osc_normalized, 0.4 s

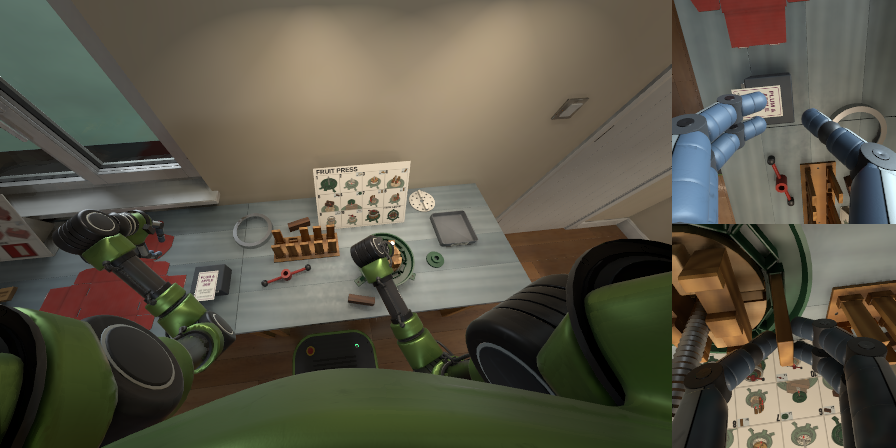R 432 -169 162, 38 9 -92, -4 100 8, 9, tips 0 -13 147, 12 13 147, -12 13 148. L 457 519 314, 3 17 -99, 99 -17 0, 29, tips 0 24 145, 12 -23 146, -12 -22 147. Base. Head -6 59. Camera 100 -5 950, 51 -5 -86, -10 -99 0

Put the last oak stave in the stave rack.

[0.005, 0.006, 0.132, 0.000, 0.000, 0.000, 1.00, 0.000, 0.112, -0.062, 0.000, -0.083, -0.037, 0.000, -0.078, -0.039, 0.000, 0.000, 0.000, 0.000, 0.000, 0.000, 0.54, 0.000, 0.000, 0.000, 0.000, 0.000, 0.000, 0.000, 0.000, 0.000, 0.000, 0.000, 0.000, 0.000, 0.000]
